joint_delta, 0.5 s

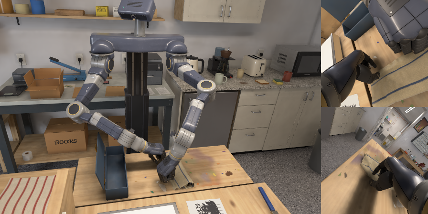R joints 29 49 -89 72 101 -50 -72, 438 53 23, -2 28 -96, -6 96 28, 7, tips 15 31 124, 15 63 125, 7 43 74, -10 41 64, -22 39 58. L joints 12 76 -106 44 111 -57 -62, 574 68 23, -2 28 -96, -6 96 28, 8, tips 16 -31 125, 15 -63 125, 7 -43 73, -10 -40 66, -21 -39 59. Torso joints 671. Base. Camera 1336 -169 777, -87 21 -44, 21 98 5

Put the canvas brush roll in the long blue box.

R514585405681358539780496t500504499i500496499m500500500r500500502l501500501 L687501559666536498437505t500503500i500497500m500500500r500500500l501500500 T501 B500500500
